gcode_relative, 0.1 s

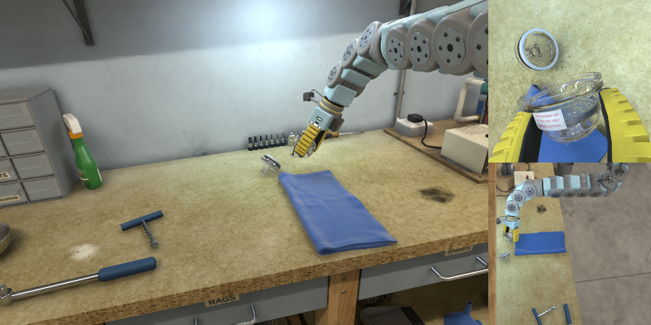R 806 -40 75, 33 31 -89, 31 -93 -20, 63. Base. Camera 228 559 444, 75 -50 -43, -58 -81 -8

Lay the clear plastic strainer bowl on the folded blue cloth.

G91 G1 X0.0 Y0.0 Z0.0 A0.0 B0.0 C0.0 S53.7
